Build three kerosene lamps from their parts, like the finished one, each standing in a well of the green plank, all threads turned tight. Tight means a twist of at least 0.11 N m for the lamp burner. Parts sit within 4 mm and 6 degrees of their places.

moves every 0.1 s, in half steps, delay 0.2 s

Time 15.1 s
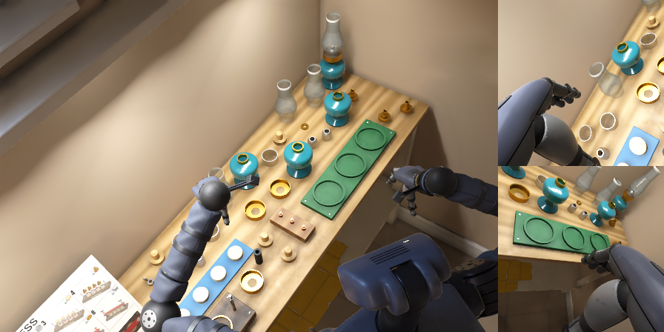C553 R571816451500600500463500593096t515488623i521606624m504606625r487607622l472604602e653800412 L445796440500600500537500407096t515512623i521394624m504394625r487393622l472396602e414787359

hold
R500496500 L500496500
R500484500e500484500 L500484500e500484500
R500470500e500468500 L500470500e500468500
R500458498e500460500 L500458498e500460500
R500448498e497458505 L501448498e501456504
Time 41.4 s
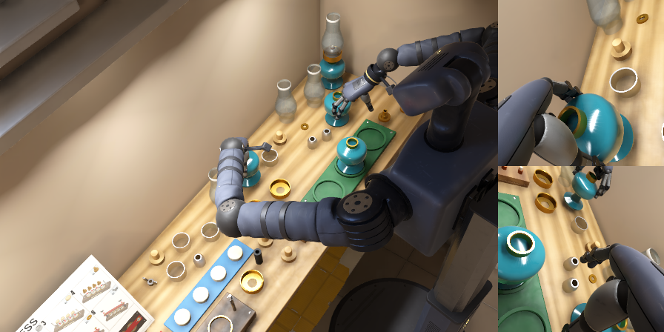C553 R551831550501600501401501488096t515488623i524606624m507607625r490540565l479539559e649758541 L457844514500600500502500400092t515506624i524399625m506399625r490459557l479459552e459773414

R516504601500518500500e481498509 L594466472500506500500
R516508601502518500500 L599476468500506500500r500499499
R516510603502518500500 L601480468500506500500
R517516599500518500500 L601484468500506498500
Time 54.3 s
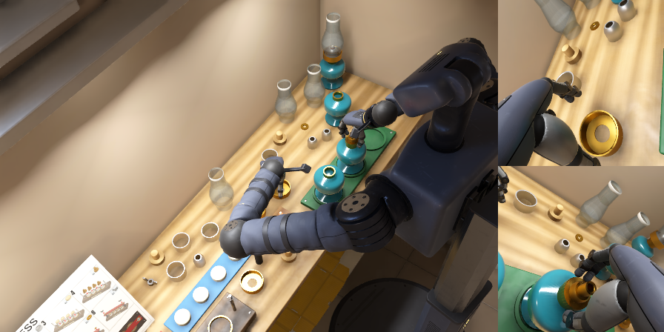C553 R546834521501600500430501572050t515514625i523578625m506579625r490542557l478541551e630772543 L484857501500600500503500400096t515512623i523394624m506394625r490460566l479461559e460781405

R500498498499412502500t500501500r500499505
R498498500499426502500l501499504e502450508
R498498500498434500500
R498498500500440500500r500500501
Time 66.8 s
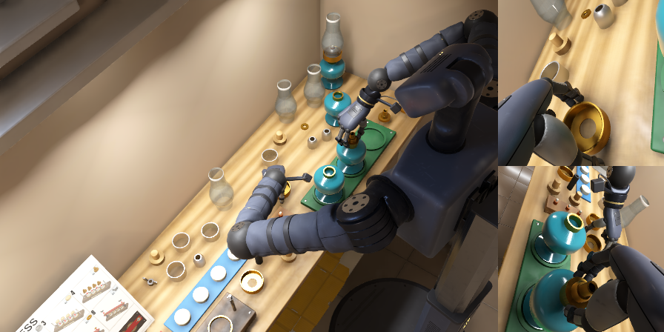C553 R546835521500600500412500453036t516522624i524572625m507573624r490542556l478542551e635751547 L484868501500600501503501400084t515502624i523404625m506404625r490460566l478461560e464786407

R501514504500562498500
R501514504500564498500
R501514504500570498500
R501514504500584500500
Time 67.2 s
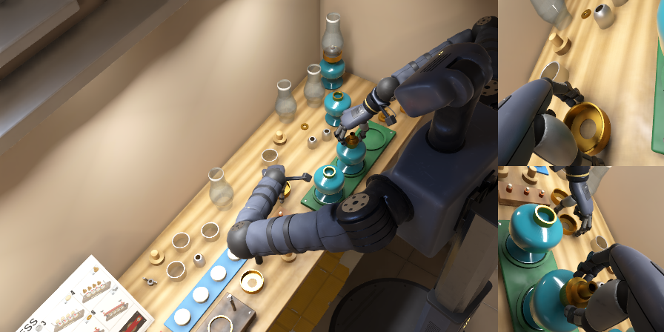C553 R546835521500600500400500495036t516521624i524572625m507572624r490542556l478542551e641757544 L485868501500600501503501400084t515502624i523404625m506404625r490460566l478461560e464786407

R501514504500596500500e460560495
R501514504500604500500e434564497
R499514506500606498500
R501514506500608498500
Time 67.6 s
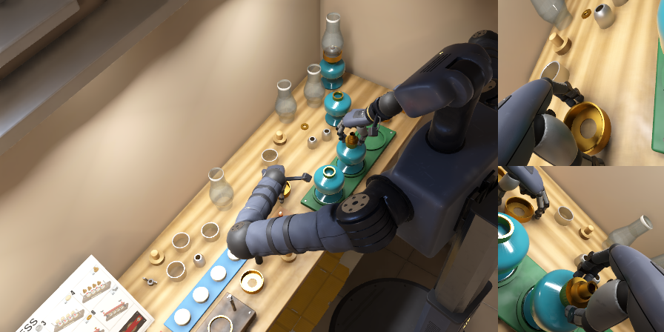C553 R546835521499600499416500554036t515521624i524572625m507573624r490542556l478542551e638767543 L484868501500600501503501400084t515502624i523404625m506404625r490460566l478461560e464786407

R503512505501598498500t509533490i498487497r500501500
R507512504501560496500t514533490m498484495e447538486
hold
R507512504500506498500t516533490
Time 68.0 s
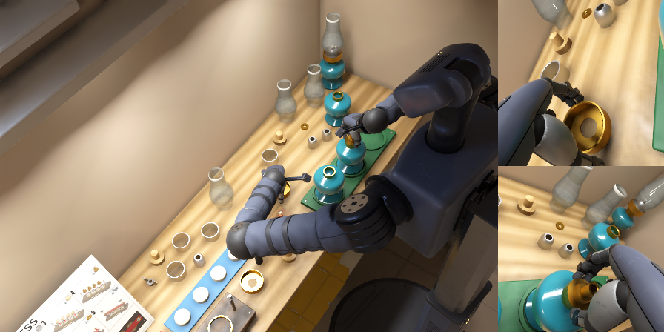C553 R545835521498600500476500597035t507521623i524570625m508573625r490542556l478542551e620782540 L484868501500600501503501400084t515502624i523404625m506404625r490460566l478461560e464786407

R507512504
Rt516534489
hold
L499502504
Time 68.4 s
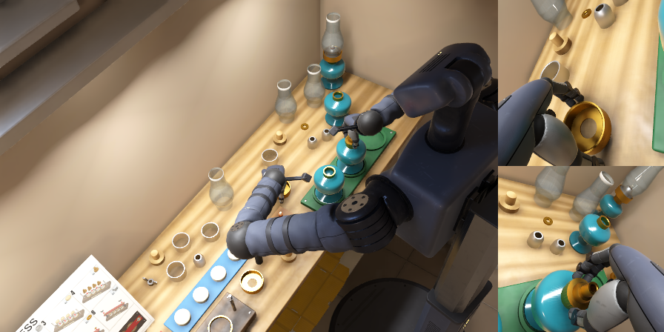C553 R545835521499600500484500599035t510521624i525570625m507573625r490543556l478542551e618783540 L484868501500600501503501400084t515502624i523404625m506404625r490460566l478461560e464786407

hold
hold
Rt511534489i497485496 L500502502
hold
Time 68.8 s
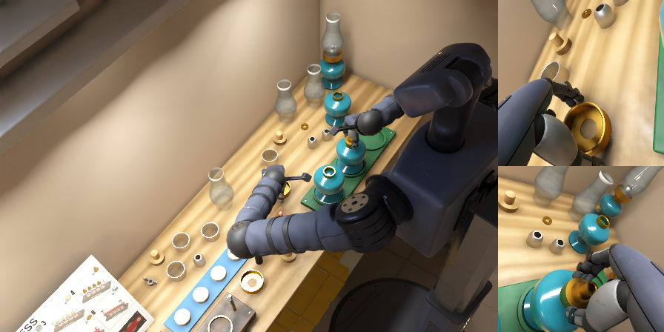C553 R546835521499600500484500599036t514521624i525571625m506572625r490543556l478542551e618783540 L484868501500600501503501400084t515502624i523404625m506404625r490460566l478461560e464786407

Rt511532490i497486496m499486495 Lt500498500i500501500m500501500
R503510503t506516497i498493499m500493498 Lt500490500i500509500m500510500
R503504503t500499500i501500500m500500501 Lt500487500i500512500m500512500
R503500503t499499500i501501500m500502500 L500500502500502500500t499488500i500511500m500512500
R502498501t499498500i500503500m500503500 Lt500498500i500499500m501500500r500500499
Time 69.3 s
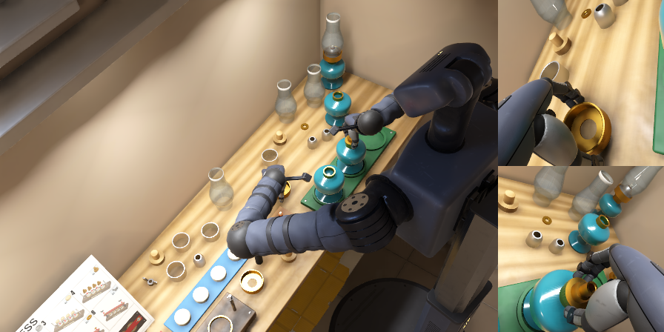C553 R546835521499600500485500599037t516520624i524571625m506572625r490543556l478542551e618783540 L484868501500600501503501400073t516497624i523409626m506409625r490460566l478461560e464787407

R502490500t499498500i500504500m500504500 L500500500t500493500i500499500m500501500r500500498l501500499
R502480500t499492499i499509500m500509500r500499502l500499502 Lt501488500i500502500m500503499r500500497l501500497
R500468500t499485499i499516500m500516500r500497504 Li500505500m500505499r500500497
R500458500t500479500i499520500m500522500r500498506l501498505 Lt500488500i500507500m500508499r500500497l501500497
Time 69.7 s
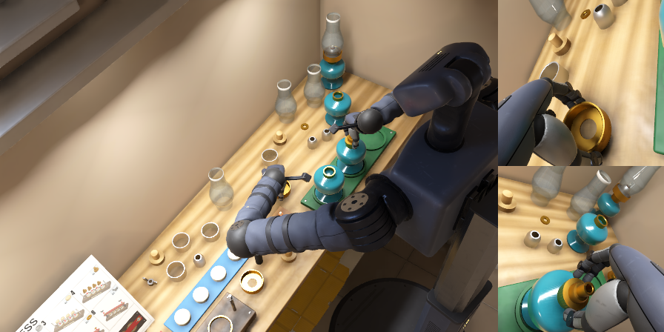C553 R546833521500600500485500599044t515517624i525575625m506576625r490543556l478542551e618783540 L484868501500600501502501400068t515494624i524411625m506411625r490460565l479461559e464786407

R499454513500490500500t501479500i500523499m500523500r500499503l500499504 L500490500i499507500r500500497
R497454530500476500500t501485499i500516499m500516500r500500502l500500503 L500476500500498500500r500500497l500500498
R495464548500466500500r500500502l500500502 L502456501500500500500r500500497l500500498
R496482563500464500500e563446514 L504438501498504500500
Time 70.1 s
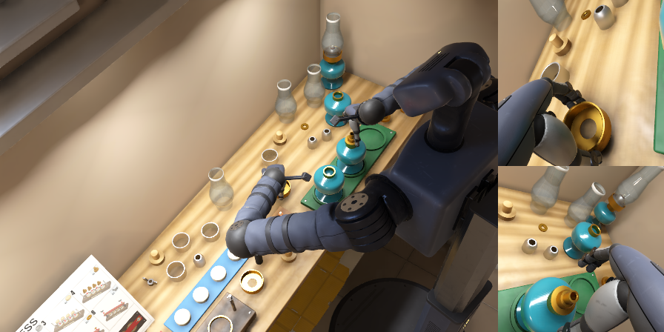C553 R546824523500600500480500598094t515492624i524601625m506602625r490540562l478540556e618779541 L484867501500600501502501400066t515493624i524412625m506412625r490460561l479461556e463786407

R494494571500464500500r500500502l500500502 L511420504498504500500r500499497l500499498
R493500576500462500500r500500502 L520408508500504500500
R495502575500462500500r500500502l501500501 L534402513500506500500
R495504573500464502500r500500502l501499501 L545404516500506500500r499499499l500499498e487460522
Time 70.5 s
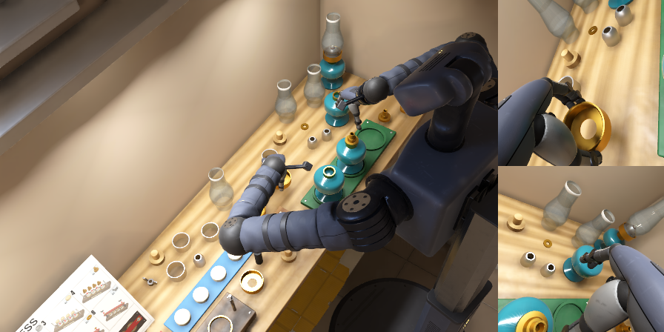C553 R544820537501600500454500589096t515488623i524606624m506606625r490540564l478540558e630769544 L486852502500600500500500400066t515493624i523412625m506412625r491460558l479460553e460780406

R493506574499464502500 L558414519500506500500e494464534
R495510575498464500500 L569422523
R495514575500464502500 L578432527500504498500r500499499
R495516573500464502500 L583442530500506498500
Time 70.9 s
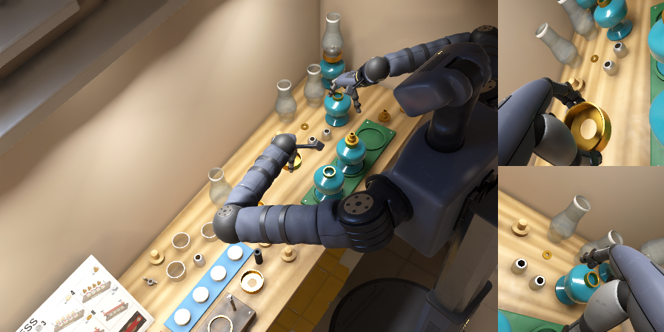C553 R543821554501600499431501572096t515488623i524606624m506606625r490540566l479539559e640763543 L497832505500600501496500400066t515493624i523412625m506412625r490459557l478459551e457772410

R494520569500462500500 L589452530500506500500
R493528567502462500500 L594460531500506500500e533490577
R495532559502464501500 L598472532e539492579
R497534546500464502500 L600480534500504500500
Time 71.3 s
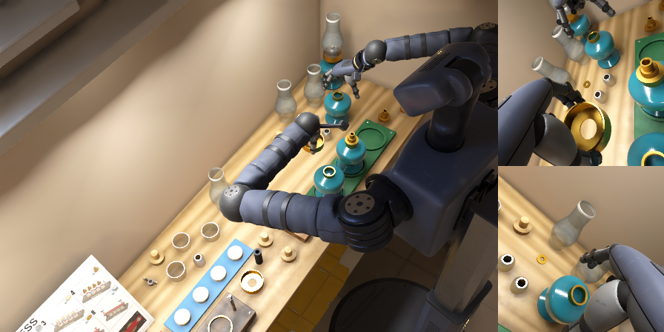C553 R542826570501600499413501549096t515488623i524606624m506606625r490540566l479539559e641761544 L516819512500600501492501400066t515493624i523412625m506412625r490458556l478459551e461769423

R497534530500462502500 L594488531500506500500
R499532515502462500500 L580496526500506500500
R499520504502472500500 L562504518500504500500
L544510512500504500500
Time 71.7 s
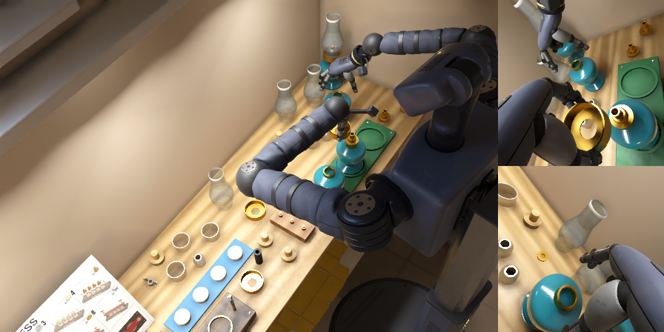C553 R541833579500600499403500523096t515488623i524606624m506606625r490540566l479539559e636763545 L537815519500600500488500401066t515493624i523412625m506412625r490458556l478459551e471769440

L526510506502504500500
hold
hold
hold
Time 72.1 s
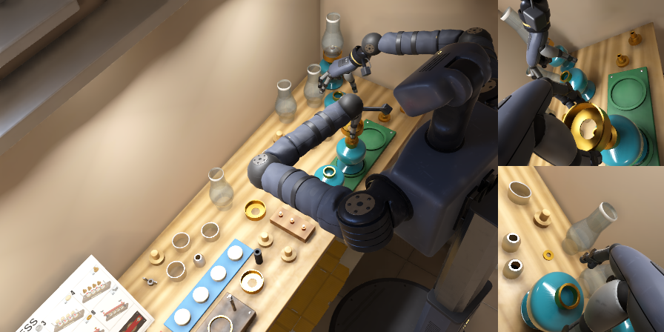C553 R541835579500600500401500515096t515488623i524606624m506606625r490540566l479539559e633765545 L546817522500600500485500401066t515493624i523412625m506412625r490458556l478459551e479771447

hold
hold
L500500498
Lt501487499r500499499
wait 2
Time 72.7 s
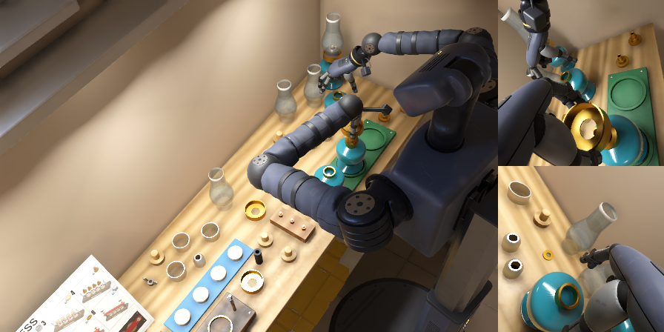C553 R541835579500600500401500515096t515488623i524606624m506606625r490540566l479539559e634765545 L546817521500600500485500401066t515493624i523412625m506412625r490458556l478459551e478771447

hold
hold
hold
L500498498
hold
hold
L500500500
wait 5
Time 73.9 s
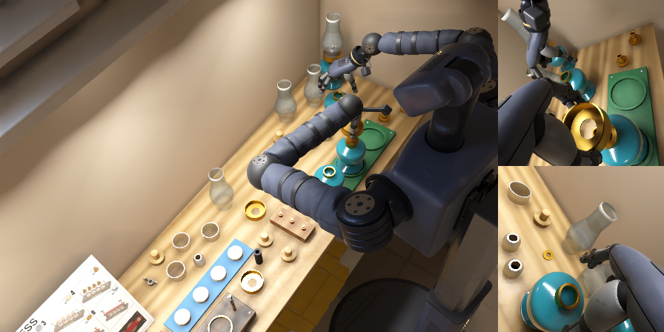C553 R541835579500600500401500515096t515488623i524606624m506606625r490540566l479539559e634765545 L546817521500600500485500401066t516493624i523412625m506412625r490457556l478459551e478771446

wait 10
R501526498e496504499 L501514496498500499500
R501550498e487514499 L502528491
R501558498 L501536494
R500552500 L501534498
R500538500 L500528500
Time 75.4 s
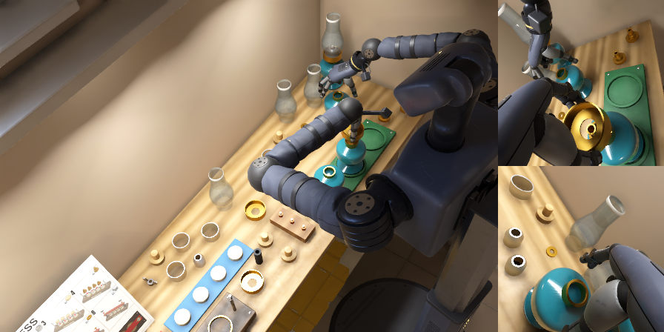C553 R541842579500600500401500515096t515488623i524606624m506606625r490540566l479539559e632766544 L546821520501600499485499401066t516493624i523412625m506412625r490457556l478459551e479772446

R500524498 L500520500e502504500
R500510498 L500516500
L500512500
L501512498
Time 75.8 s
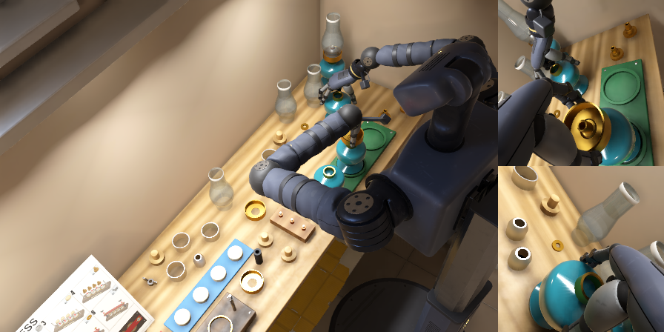C553 R541849579500600500401500515096t515488623i524606624m506606625r490540566l479539559e630771544 L546827520501600499485499401066t516493624i523412625m506412625r490457556l478459551e479775445

L501514498
hold
Rr499500500 L500502498
hold
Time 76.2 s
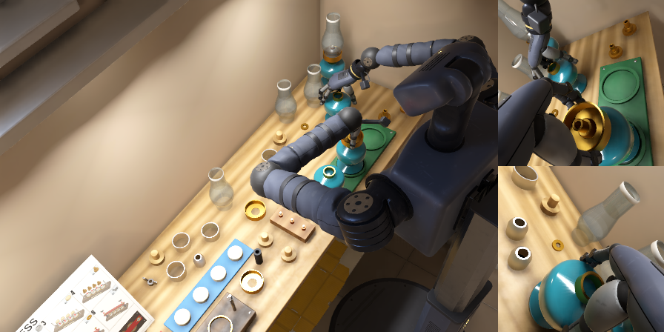C553 R541849579500600500401500515096t515488623i524606624m506606625r490540566l479539559e630771544 L546830520501600499485499401066t516493624i523412625m506412625r490457556l478459551e480777445

hold
hold
hold
Rr501500500
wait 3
Rt500510501i500493501m500494500 Lt500492500i500504500m500505500
R500500500500498500500m500488500 Lt500498500i500501500m500501500
Ri500498501m500489500 L500498498t500501500i500499500m500499500
Rt499509502i499496501m500499500 L500496498t500503500i500498500m500498500
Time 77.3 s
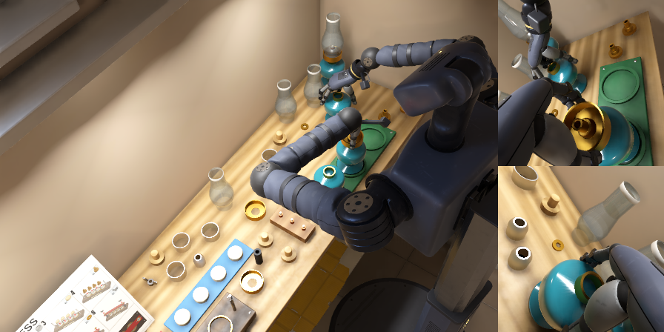C553 R541849579500600500401500515096t516490623i524604625m506605625r491540566l479539559e630771544 L546830520501600499485500401066t516493624i523412625m506412625r490457556l478459551e480777444

Rt499520503i499488503m500494501r500500498l500500498 L500484500t500504500i500497500m500497500
Rt500531502i499482503m500487501r500500497 L500468500t500507500i500495500m500495500r500500501l500500501
Rt501534501i499482503m500485501l501500497 L502450500r500502504l500501503
Rr500500497 L495442495i500498500m500498500r500503505
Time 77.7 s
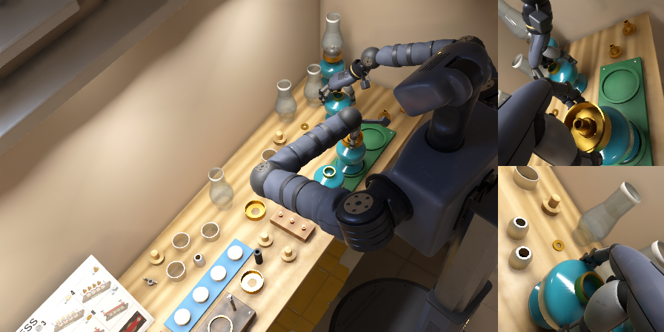C553 R541850579500600500401500514094t515493624i524603625m506602625r491540565l479539559e630771543 L546829520501600499485499401071t516495624i524409625m506409625r490457556l478459551e479776445

Rr500500497l501501498 L470458470500498500500t500501500r500502506l501502506e466474477
Rl500500498 L443480442500496500500l500500504e444484445
Rt500533501r499500497l500500498 L429498426500496500500l500500503e439494426
R498498499 L427506425500496500500r500500502l500500502e443498417
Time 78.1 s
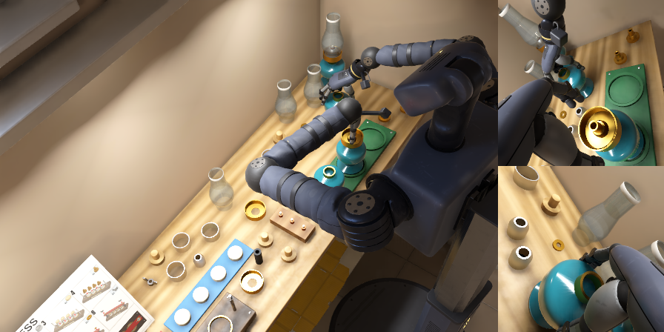C553 R541849579500600500401500514092t516495624i524602625m506602625r491540562l479539556e630771544 L544818518501600500486500401081t516501624i524405625m506405625r490460561l478460555e475771443

R500490500r500501497l500501498 L429512426498494500500r500500502e448498412
R502480500 L432516428498494500500r500500502
R506464492500492502500 L433518427500496500500r500500502l501500501
R514456480500482502500r499501498l500501498 L433520427500496500500
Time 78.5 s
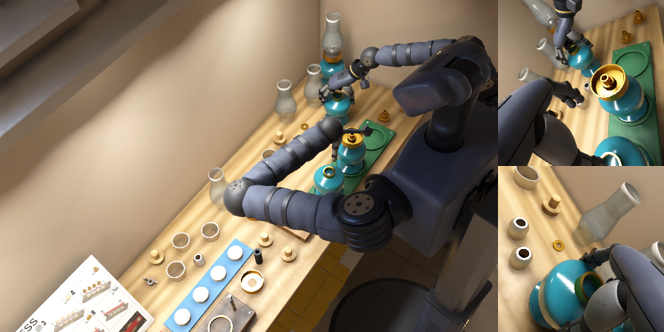C553 R541849579501600500401501514092t515495624i524602625m506602626r490540559l479540554e630771544 L528819501500600500490500401081t515501624i524405625m506405625r490460564l478460558e462770425

R529454464500478500500 L433526427500496500500
R543460449500478500500 L434532429500496500500e482488397
R552470440500478500500t502532501i498482503r500502499 L436538431498494500500
R557480435498478500500 L439544434498494500500
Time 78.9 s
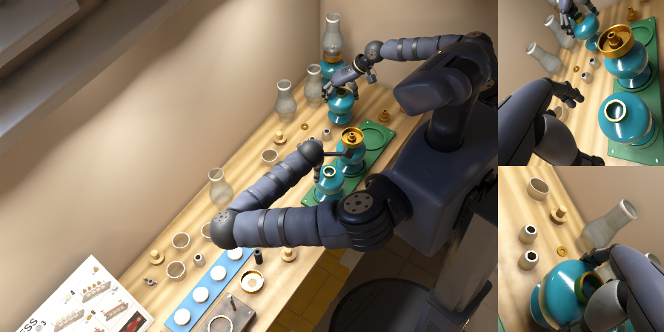C553 R545841575500600500400500503092t515495624i524602625m506602625r490541556l478541551e636767543 L512824486501600500493500400081t515501624i524405625m506405625r490460566l479460559e455770402

R558486433498478500500 L443554440500496500500
R556488433500476500500 L448564445500496500500
R548492441500476500500 L461566458500494502500
R540494452498478499500 L473564473500494502500
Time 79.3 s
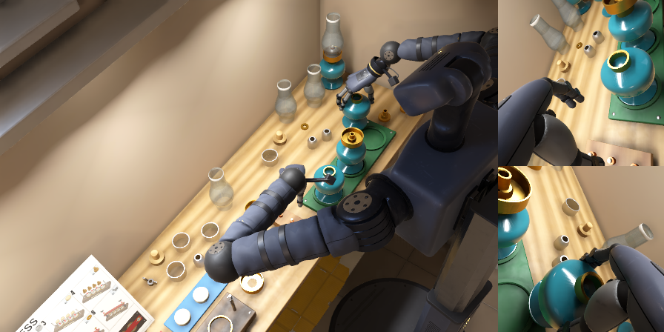C553 R557837561500600500401500486092t515495624i524602625m506602626r490543556l478541551e650762540 L499834471501600500497500400081t515501624i524405625m506405625r490460566l479460559e454768380

R532496464498478499500 L487552487500496500500
R525498474500480500500 L495540495500496500500e505514503
R513498487500488500500 L498522499
L500506498500498500500
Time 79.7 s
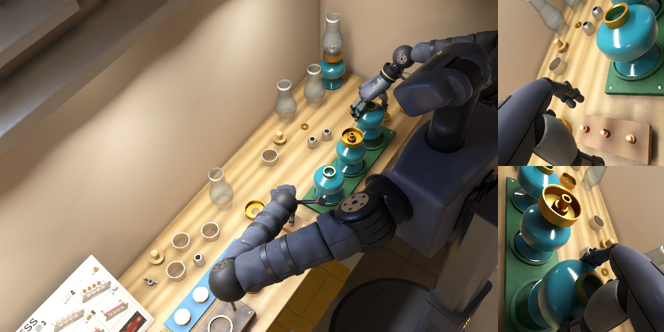C553 R566836550500600500405500469092t515495624i524602625m506602626r490543556l478541551e658759536 L492847464500600500501500400081t515501624i524405625m506405625r490460566l479460559e457772373

hold
hold
R500520500e491504504 L504520501t500495500i500505500m500505500
R500538500502500500500e489510505 L507542503t500487500i500513500m500512500
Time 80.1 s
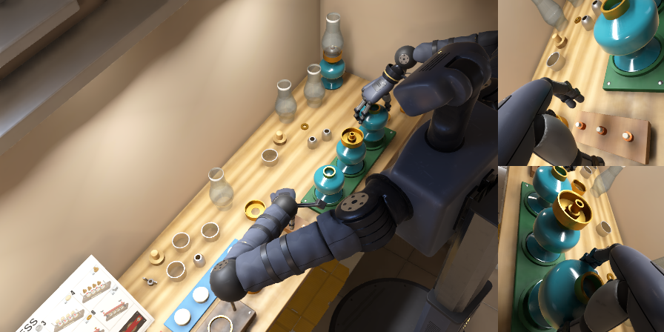C553 R568836548500600500407500464092t515495624i524602625m506602626r490543556l478541551e659759536 L492850464500600500503500400081t515501624i524405625m506405625r490460566l479460559e457773373

R500534500e489510505 L504548501t499487500i500513500m500512500
R500522500 L500544500t499488500i500512500m500512500
R500516500 L500532500t500489500i500512500m500512500
R500514498 L500518498t500490500i500512500m500512500
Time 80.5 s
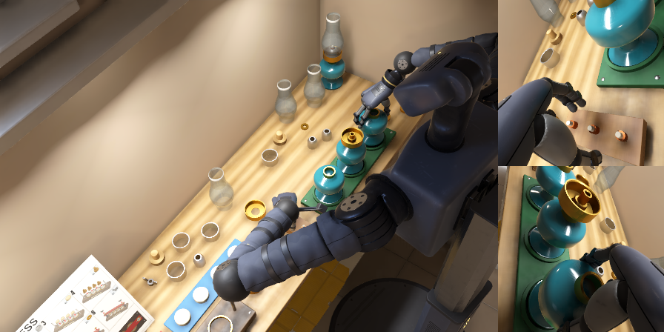C553 R568842548500600501407501464092t515495624i524602625m506602626r490543556l478541551e657760536 L493858464500600500503500400060t515491624i524417625m506415625r490460566l479460559e458777375

R500508498 L501508498t500491500i500512500m500512500
Lt500491500i500505500m500505500
Lt500497500i500504500m500505500
Lt500497500
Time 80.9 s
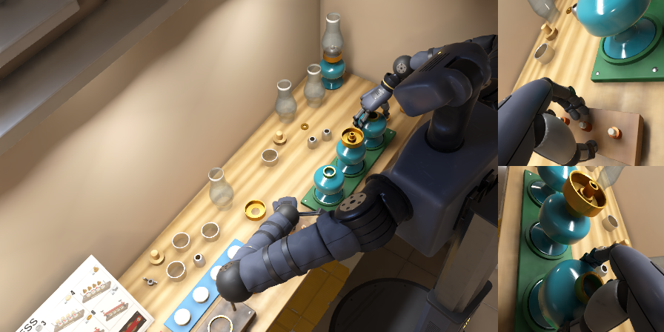C553 R567845548500600501407500464092t515495624i524602625m506602626r490543556l478541551e656762537 L493863464500600500503500400033t515479624i524431625m506430625r490460566l479460559e459780375

Lm500501500
Lt501490498i499505499m500504499r500500498l500500499
Lt500497500i500501500m500501500r499500500l500501500
L500498502t501493498i500504499m500504499r500500499l500500499
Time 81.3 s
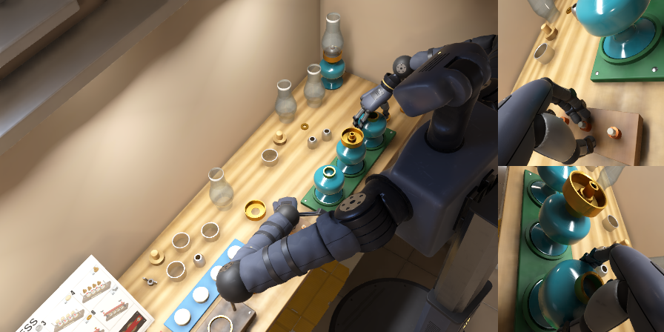C553 R567845548500600501407501464092t515495624i524602625m506602626r490543556l478541551e656762537 L493863464500600500503500400024t515473624i524435625m506434625r490460566l479460559e460780375

Lt500503501i501498501m500499501r500500501l500500501
hold
Lt499504501
Li500499500
R502502500t501516502i499491502m500492501 Lt500495500i500507500m500506500
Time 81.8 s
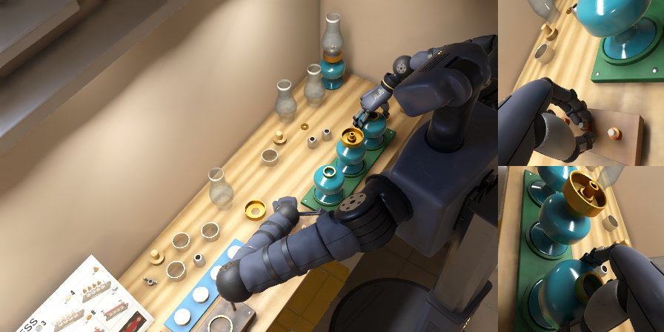C553 R568845548500600501407501464092t515495624i524602625m506602626r490543556l478541551e656762537 L493862465500600500503500400020t515470624i524436626m506436626r490460566l479461560e459780376

Rt500501500i500499500m500500501 L500500500500502500500
Rt500499500i500501500m500501500 Lt500495500i500507499m500506499
Rt500497500i500502500m500502500 Lt500496500i499507499m500506499
R500500500t500497500i500503500m500502500 Lt500496500i500506500m500505500
Lt500501500i500503500m501500500
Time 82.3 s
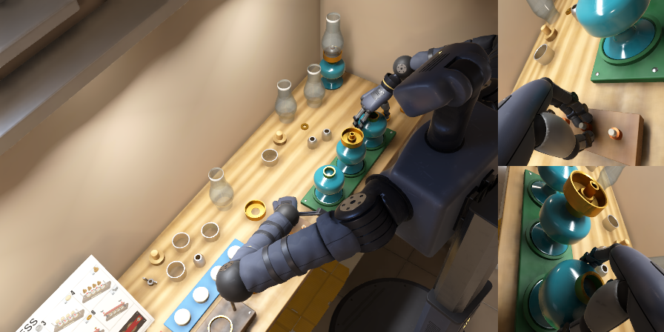C553 R568845548500600501407501464096t515493624i524604624m506604626r490543556l478541551e656762537 L493862465500600500502500400010t515466624i524442626m506441626r490460566l479461560e459779376

R500492500 Lt500495498i499501499m500501499r500500499l500500499
R500480500 Lt501491497i499501498m500502498r500500497l500500497
R500466500t500498500r500499501l500500501 L501496498t501492498
R500454500r500498504l500500503 L502486500t501496499m500502499r500500497
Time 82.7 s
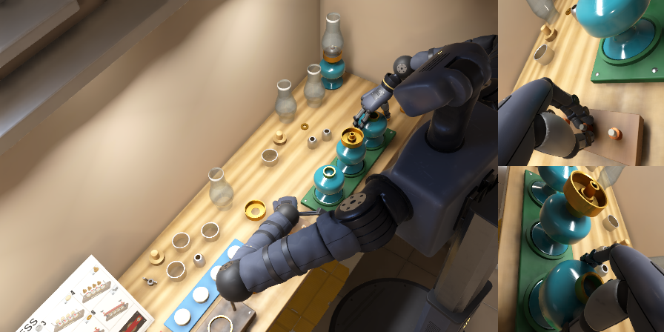C553 R568845548500600501407501464096t515490624i524606624m506605626r490543556l478541551e656761537 L493862465500600500502500400007t515467625i524445626m506443625r490460566l479461560e459779376

R503446503500506500500i500501500l500499503 L500472500r500500497l501499498
R513440511500520500500m501501500r500499507l501498505 L500456500500502500500m500503499l501499498
R529452526500532500500r500499505l500499503 L505438505500504500500t500496499r500499498l500499498
R548478540498534500500r500500504l500500503 L511422510500504500500l500500498
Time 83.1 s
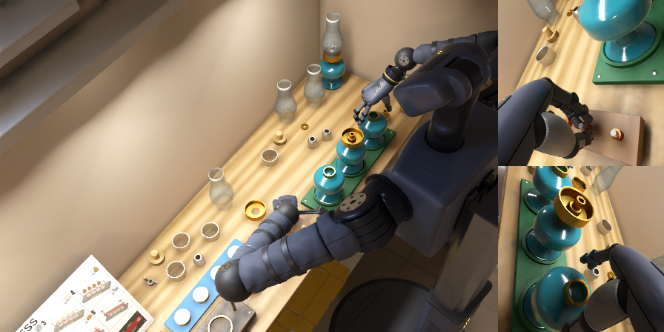C553 R568836549500600501406501466096t515488623i524606624m506605626r490541559l478541553e659758536 L493859464500600500502500400006t515465624i524444625m506443625r490460562l479460556e459778375

R560500552498534500500m500500499r500500502l500500502 L522414522500504500500t500495499r500499499e482462519
R563510557500534500500r500500502 L531412536500504500500r500499499e483470539
R560516556500534500500l501500501 L542416548500504500500r500499499
R560520554500534500500l501500501 L553426557498506500500
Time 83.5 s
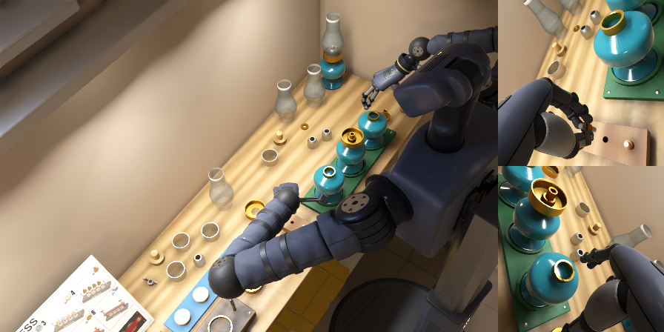C553 R578829557500600500400500490096t515488623i524606624m506606626r490541564l478540557e667751531 L495843467500600500499500400006t515465624i524444625m506443625r490459560l479460554e456771376

R560522552500532500500r500500501 L560438564r500499499
R558526552500532500500 L563448567500504500500m500503498l500499499
R555534549500534500500l500499501 L566456571500504500500e511496608
R554544545500534500500 L569462574500504500500t500494498
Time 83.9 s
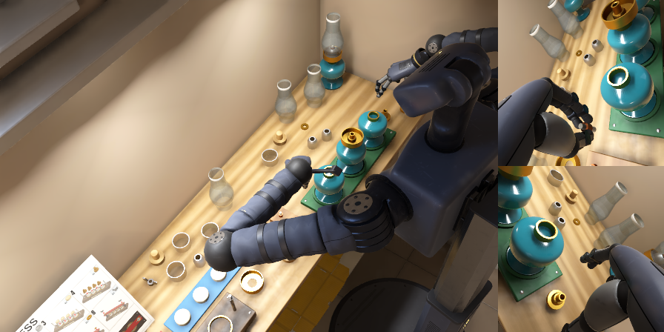C553 R591833569500600500401500516096t515488623i524606624m506606625r490540566l479540559e672748527 L507827479500600499495499400006t515465624i524444625m506443625r490458559l479460554e454769393

R544548539502534500500 L571468576502504500500r499500499
R531548528502534500500 L571474576502506500500
R520544516500532500500 L569480574i499503499
R510536508500530500500 L566484569500504500500e548494589
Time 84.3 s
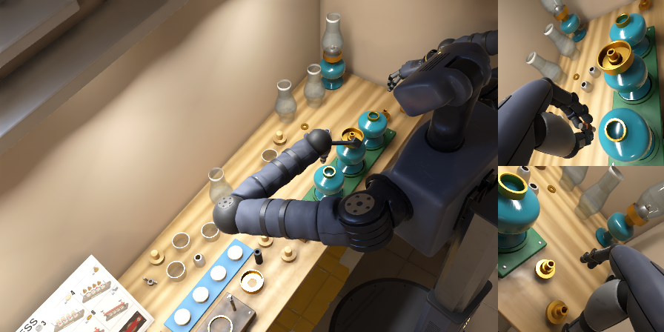C553 R603843579500600500409500541096t515488623i524606624m506606625r490540566l479539560e672748527 L522818495500600500492500400006t515465624i524444625m506443625r490458558l478459553e459769417

R503524503500526500500 L563486565500504500500e548492579
R498510500500514500500 L557490560502504500500e549498567
L549494552502504500500e543498553
L538496540502504500500
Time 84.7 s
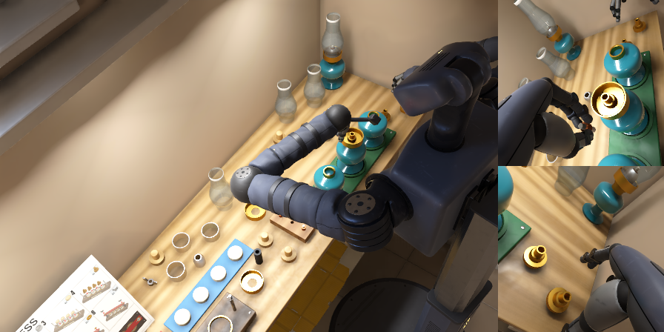C553 R605851582500600500421500561096t515488623i524606624m506606625r490540566l479539560e670751528 L537814511500600499489499401006t515465624i524444625m506443625r489458558l478459553e469768438

L525498527502504500500
L511498512
L502500501
hold
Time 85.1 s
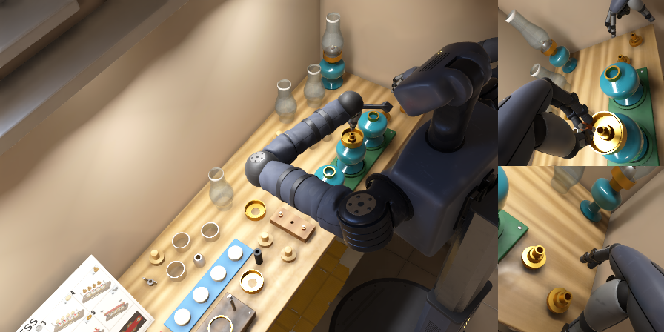C553 R605851582500600500422500562096t515488623i524606624m506606625r490540566l479539560e670751528 L546813521500600500485500401006t515465624i524444625m506443625r489458558l478459553e478768447

hold
hold
R501528504t500502500i500496501m500498500 L500512498499500502500
R501556506t500510501i500487501m500489500 L501526496497500503500
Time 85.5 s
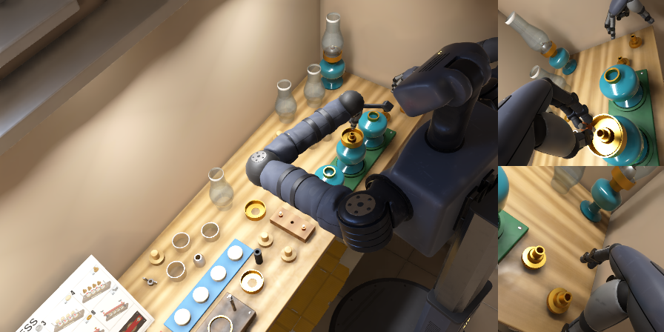C553 R605851581500600500422500562096t515488623i524606624m506606625r490540566l479539560e670751528 L546813521500600500485500401006t515465624i524444625m506443625r489458558l478459553e478768447

R501564504t500512501i500485501m500487500 L501528498
R501558504t500515501i500488500m500487500 L500522500
R500546500t500513500i500489500m500488500 L500518500
R500532500t500502500i500499500m500499500 L500518498
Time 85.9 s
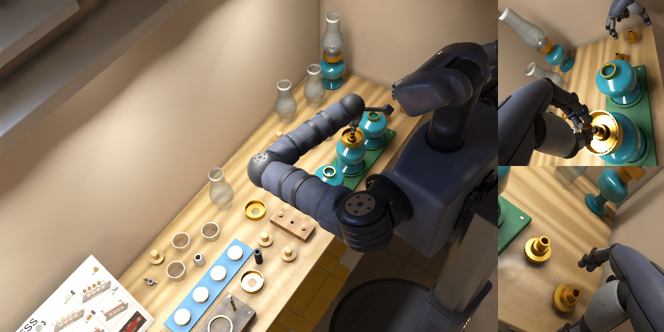C553 R605861582500600499422500562083t515497624i524594626m506597625r490540566l479539560e666757530 L546818520499600499485498401006t515465624i524444625m506443625r489458558l478459553e479770447

R502520500t500506500i500496500m500496500r500500498l500501499 L500518498
R502510500i500497500m500497500r500499500l501500500 L500516498
Rt500504500m500495500r500499500
Rt500503500i500497500m500495500r500500501l500500501 L500504498
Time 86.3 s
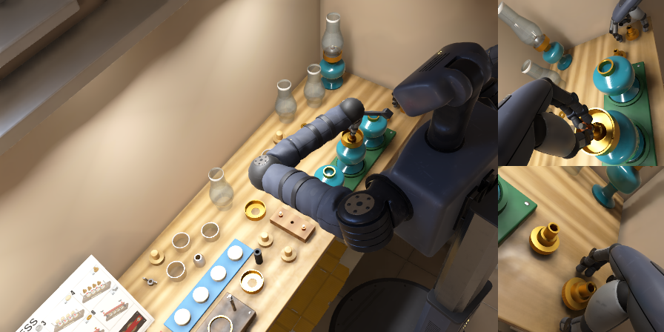C553 R605868582500600500422500562067t515506624i524587626m506589625r490540566l478539559e664762531 L546822520499600499485499401006t515465624i524444625m506443625r489458558l478459553e479772447

R500498500t500504500m500498500r500501500l500500499
Rt500501500m500498500l500501500
Rt500503500i500498500m500498500
Rt500499500i500499500m500499500
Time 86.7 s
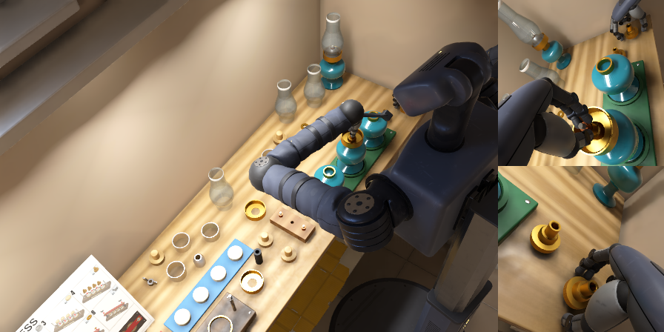C553 R605869582500600500422500562056t515512625i524582625m506583625r490540566l479539560e664763531 L546823520499600499485499401006t515464624i524444625m506443625r489458558l478459553e479773446

Rt500507500i500492500m500492500 Lt501497499i500501499m500502499
Rt500511500i500488500m500488500l500499500 L502498500500502500500t500501500i500501500m500501500
Rt500511500i500488500m500488500 Lt500502500i500499500m500498500
Rt500509500i500494500m500495500 Lt500503500i500497500m500497500
Rt500504499i500499499m500499499 Lt500503500i500496500m500496500
